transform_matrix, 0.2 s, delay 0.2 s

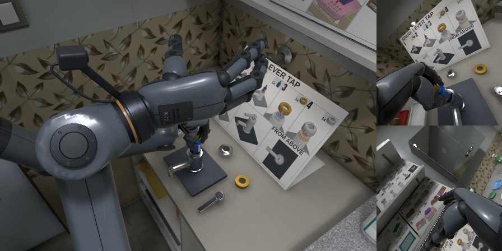R 536 75 579, 57 82 7, 82 -57 2, 96, tips 17 -13 122, 29 106 123, 6 107 125, -18 107 121. L 579 286 138, 1 -1 -100, -84 -54 0, 22, tips 17 -27 123, 25 -65 125, 6 -65 124, -14 -43 56. Camera 409 -247 780, 18 67 -72, 96 -26 0
right matrix: -0.059 0.821 0.567 0.536 -0.049 -0.570 0.820 0.075 0.997 0.021 0.074 0.579; gripper: 0.096; thumb: 0.017 -0.013 0.122; index: 0.029 0.106 0.123; middle: 0.006 0.107 0.125; ring: -0.018 0.107 0.121
left matrix: 0.544 -0.839 0.011 0.579 -0.839 -0.545 -0.011 0.286 0.015 -0.003 -1.000 0.138; gripper: 0.022; thumb: 0.017 -0.027 0.123; index: 0.025 -0.065 0.125; middle: 0.006 -0.065 0.124; ring: -0.014 -0.043 0.056

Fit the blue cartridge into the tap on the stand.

right matrix: -0.059 0.822 0.566 0.536 -0.049 -0.569 0.821 0.075 0.997 0.021 0.074 0.579
left matrix: 0.544 -0.839 0.012 0.579 -0.839 -0.544 -0.011 0.286 0.016 -0.004 -1.000 0.128; gripper: 0.008; thumb: 0.019 -0.042 0.119; index: 0.024 -0.057 0.122; middle: 0.006 -0.059 0.121; ring: -0.013 -0.043 0.056
